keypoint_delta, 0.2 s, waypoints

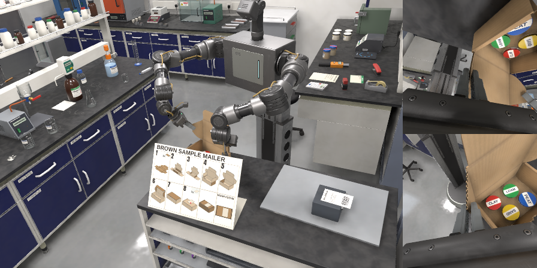R -135 948 1555, 63 76 17, 29 -3 -96, 7. L 49 951 1369, 17 75 64, -95 -4 30, 6. Base. Camera 1995, -5 54 84, 100 9 0

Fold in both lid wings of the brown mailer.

R501500497500501503503500489 L497500502489500501503501499
